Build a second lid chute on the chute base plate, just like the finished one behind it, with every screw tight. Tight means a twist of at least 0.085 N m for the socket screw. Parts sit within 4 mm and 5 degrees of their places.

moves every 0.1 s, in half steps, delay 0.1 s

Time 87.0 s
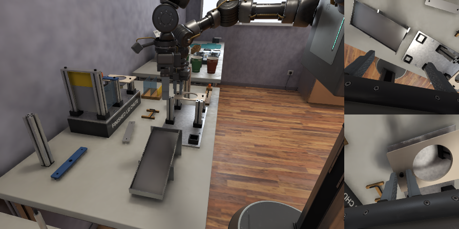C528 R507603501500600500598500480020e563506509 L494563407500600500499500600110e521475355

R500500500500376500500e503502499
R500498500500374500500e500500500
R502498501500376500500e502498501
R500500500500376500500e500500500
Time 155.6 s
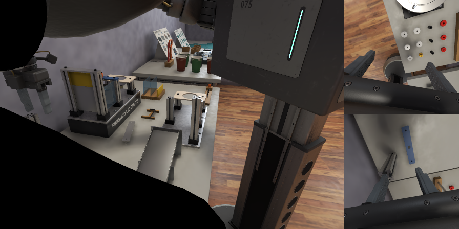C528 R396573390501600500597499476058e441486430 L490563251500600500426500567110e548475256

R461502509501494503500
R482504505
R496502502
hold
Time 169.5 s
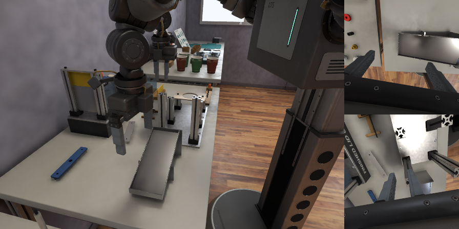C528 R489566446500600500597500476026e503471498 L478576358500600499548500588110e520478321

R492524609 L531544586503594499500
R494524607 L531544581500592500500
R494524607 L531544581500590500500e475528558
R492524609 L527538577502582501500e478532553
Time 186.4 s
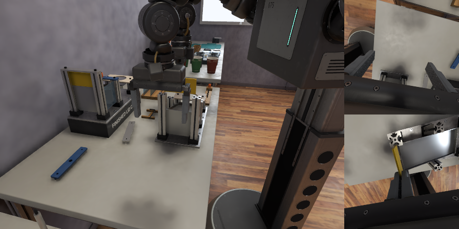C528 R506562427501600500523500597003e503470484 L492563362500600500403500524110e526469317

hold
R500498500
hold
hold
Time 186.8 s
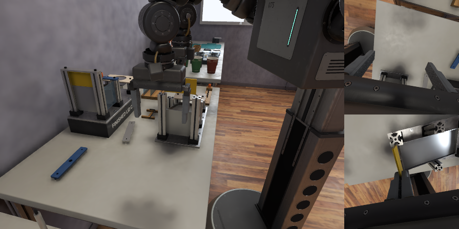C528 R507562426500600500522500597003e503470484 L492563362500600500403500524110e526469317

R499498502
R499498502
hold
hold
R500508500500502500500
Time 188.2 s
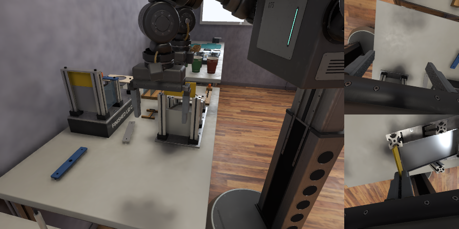C528 R506566427500600500523500597003e502473483 L492563362500600500403500524110e526469317

R501500498
hold
hold
hold
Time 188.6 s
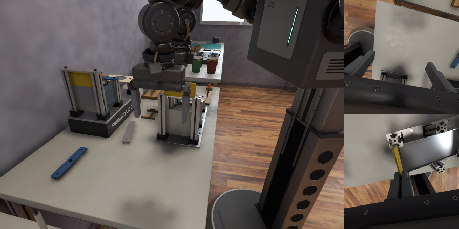C528 R506566427500600500523500597003e503472483 L492563362500600500403500524110e526469317

R501514503
R501530503
R499546502
R500550500
R500546500
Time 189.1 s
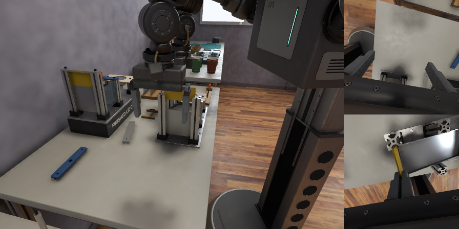C528 R506572427500600500523500597003e501477482 L492563362500600500403500524110e526469317

R502536501
R502526501
R500516500500500500500
R500508500
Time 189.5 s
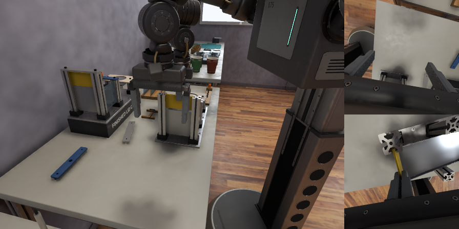C528 R506580427500600500523500597003e500483481 L492563362500600500403500524110e526469317

hold
hold
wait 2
R500500500500500500523
hold
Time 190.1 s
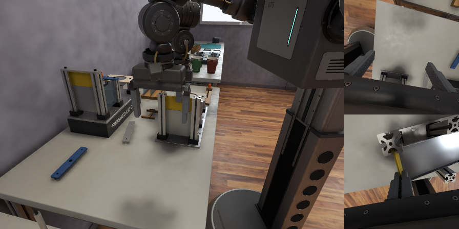C528 R506581427500600500523500597003e499484481 L492563362500600500403500524110e526469317

hold
hold
R502496501
R502480501
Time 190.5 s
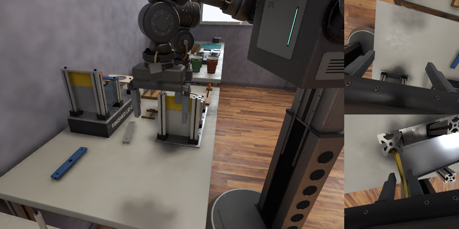C528 R506581427500600500523500597026e499484481 L492563362500600500403500524110e526469317

R499462502
R498452506500502500500
R495454516500506500500
R487472535500512500500e506474539
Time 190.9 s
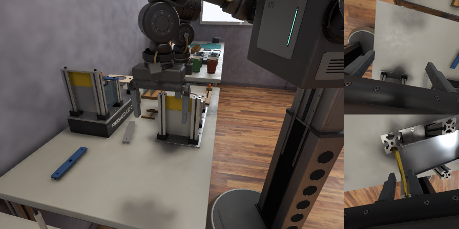C528 R506575427500600500524500597026e500479482 L492563362500600500403500524110e526469317

R480490554500518500500e503486552
R478500562501520498500
R476504563501522498500
R476510572500526500500
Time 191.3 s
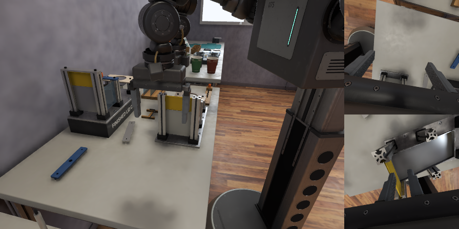C528 R503571437500600500535500594026e501476492 L492563362500600500403500524110e526469317

R470516585500530500500
R466520595500532500500
R465522601500534500500
R465522601500536500500e521514587
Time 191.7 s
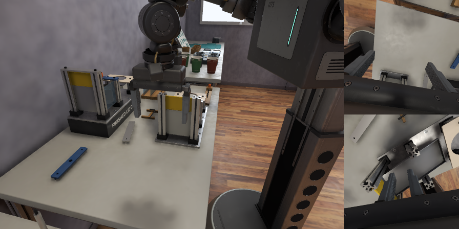C528 R496574453501600500553500585026e502479509 L492563362500600500403500524110e526469317

R463522602502536501500
R463520600502536501500
R463520600500536500500
R463522602500536500500
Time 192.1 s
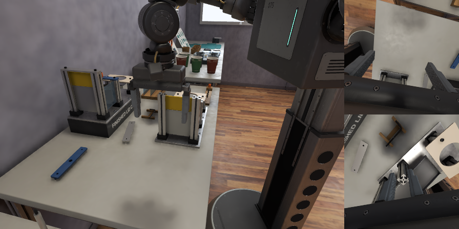C528 R489578474500600500573500568026e507483526 L492563362500600500403500524110e526469317

R465522601500534500500
R465524601502534501500e528518553
R465522601502536501500e528514549
R463520600502536501500e525518542
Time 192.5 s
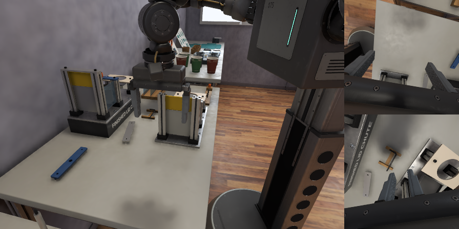C528 R481583495501600500588499548026e513488540 L492563362500600500403500524110e526469317

R462522601500536500500e525518539
R462522601502536501500
R465522601501536503500
R466522599502534501500
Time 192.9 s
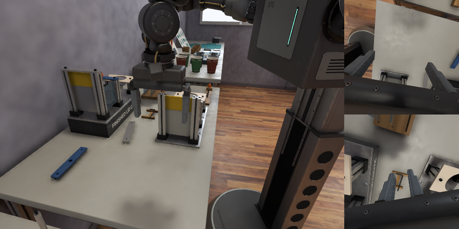C528 R474588516501600500597499523026e518491548 L492563362500600500403500524110e526469317

R465520601502534501500
R463520600502534501500
R464522598502536501500
R466520590500532500500
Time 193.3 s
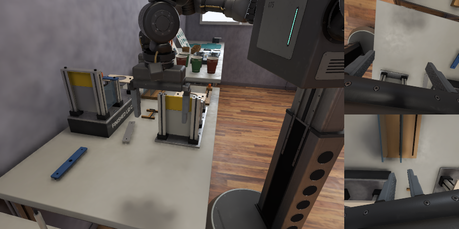C528 R466592537500600500600500499026e520496551 L492563362500600500403500524110e526469317

R471516576500526500500
R477512554502520501500
R486508534502514501500
R493502515
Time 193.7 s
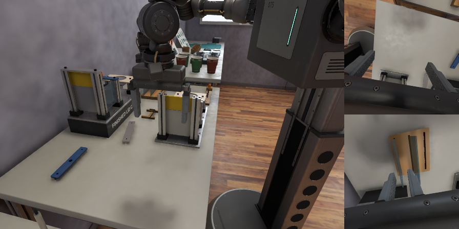C528 R460596554501600500598499479026e517502548 L492563362500600500403500524110e526469317

hold
hold
hold
hold
R498518499
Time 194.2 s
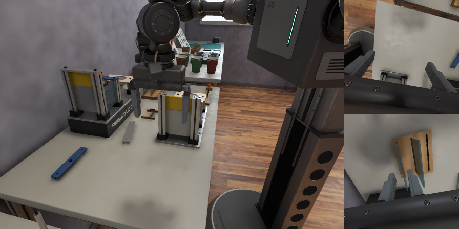C528 R460596556500600500597500476026e516503547 L492563362500600500403500524110e526469317

R498534499501500503500
R498542499
R500536500
R500520500
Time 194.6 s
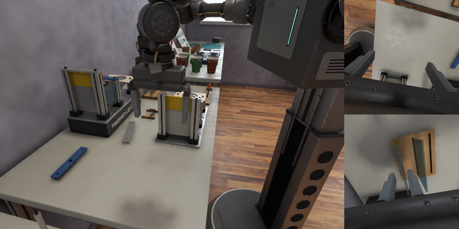C528 R459602555499600500597501476026e516507547 L492563362500600500403500524110e526469317

R500506500
hold
R501500498500500500474
hold
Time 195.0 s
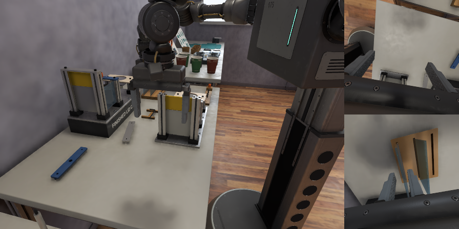C528 R459604555499600500597501476026e515508546 L492563362500600500403500524110e526469317

R500500500
hold
hold
hold
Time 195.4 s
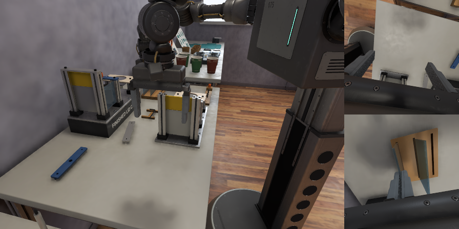C528 R459605555499600500597501476003e515508546 L492563362500600500403500524110e526469317

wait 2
R500478500
R501454498
R506424490
R512406477
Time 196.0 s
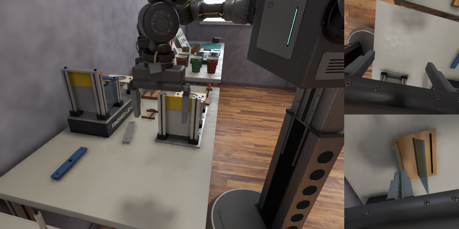C528 R459600555499600500597501476003e516506547 L492563362500600500403500524110e526469317

R522398462
R529402450
R534420436
R536444428e516456508
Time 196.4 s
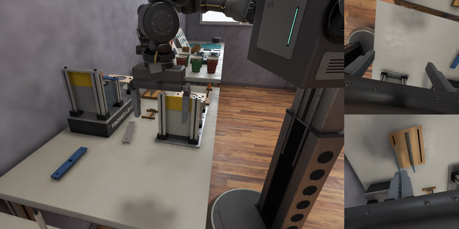C528 R463581548499600501597501476003e522493553 L492563362500600500403500524110e526469317

R542468415e512462503
R546482401e506474499
R546488394e497486493
R545488391e488476481
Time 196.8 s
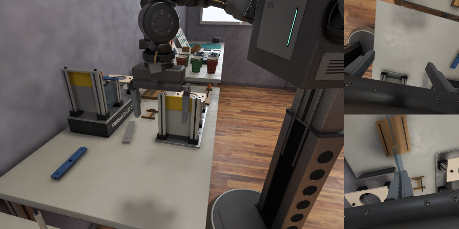C528 R471573532499600501597501476003e525486555 L492563362500600500403500524110e526469317

R544488390e480472468
R544488390e474478462
R539490390e470484457
R539490387e464486449
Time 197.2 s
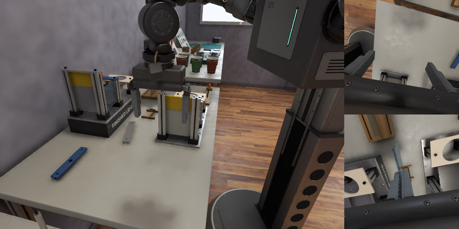C528 R480570510499600501597501476003e522481549 L492563362500600500403500524110e526469317

R536490388e463474436
R534490387e463466424
R531490387e463470417
R530490386e462484414
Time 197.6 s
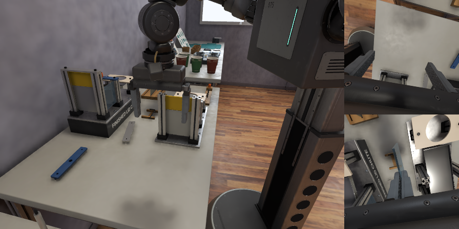C528 R487568487499600501597501476003e514476536 L492563362500600500403500524110e526469317

R527490387e464488411
R525494390e468492409
R520496401498500499500e475494416
R516500418e481498429
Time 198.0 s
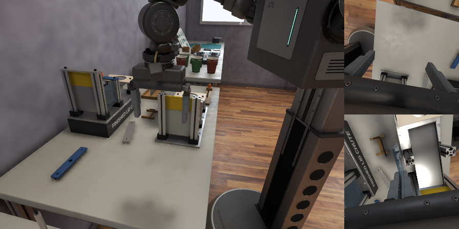C528 R493566463499600501597501476003e507473518 L492563362500600500403500524110e526469317

R512506448
R507512471
R502512489
hold
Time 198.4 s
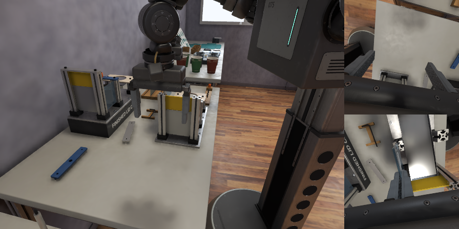C528 R495567451500600500597500476003e503474506 L492563362500600500403500524110e526469317

hold
hold
hold
hold
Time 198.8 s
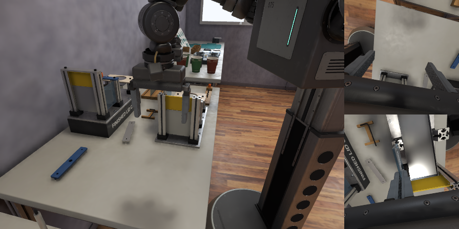C528 R495568450500600500597500476003e503474506 L492563362500600500403500524110e526469317

R499500497
R497500493500498500500
R497502486
R496502483
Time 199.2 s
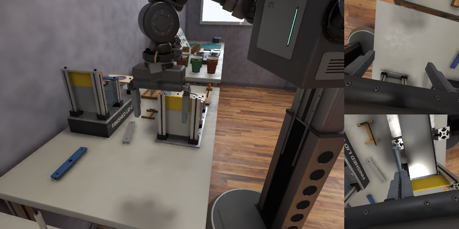C528 R495568450500600500597500477003e503474505 L492563362500600500403500524110e526469317

R496504483
R499508487
R500512493
R500514500
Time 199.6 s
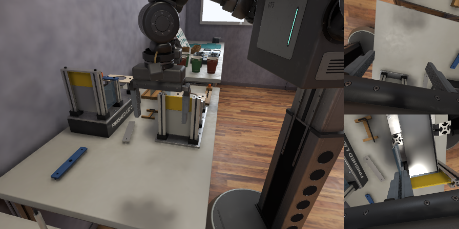C528 R494570446500600500597500477003e502475502 L492563362500600500403500524110e526469317

R499510502
hold
hold
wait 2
R501514498
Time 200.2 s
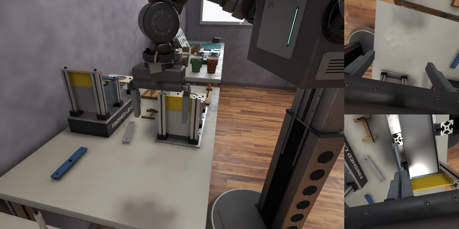C528 R494571446500600500597500477003e502477502 L492563362500600500403500524110e526469317

R501530498
R502544501
R500552500
R500556500
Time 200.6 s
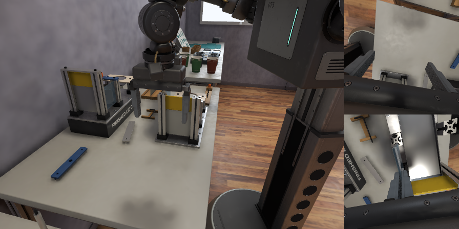C528 R494576446500600500597500477003e500481501 L492563362500600500403500524110e526469317

R500556500e492534495
R502554501498502499500
R503552499
R500544500
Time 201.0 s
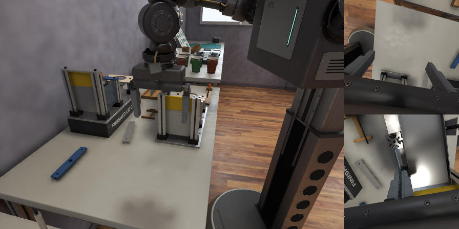C528 R494588446500600500597500477003e499489500 L492563362500600500403500524110e526469317

R500536500
R500524500
R503516499
R501508498
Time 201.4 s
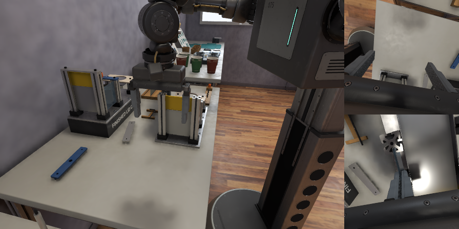C528 R494596446501600500597499476003e498495499 L492563362500600500403500524110e526469317

hold
R500500500
hold
R500500500500500500510
hold
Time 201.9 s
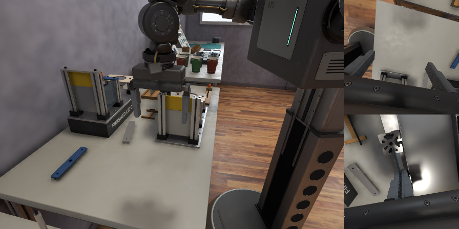C528 R494597446500600500597499476003e498496499 L492563362500600500403500524110e526469317

hold
hold
R502496501
R502478501
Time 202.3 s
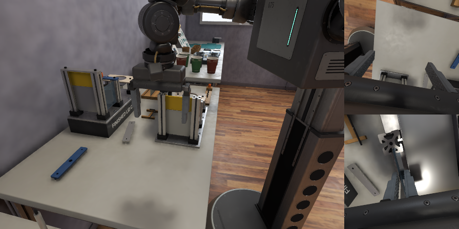C528 R494597446500600500597499476013e498496498 L492563362500600500403500524110e526469317

R501460503500500500513
R498452511
R495458527
R488476556e512474552
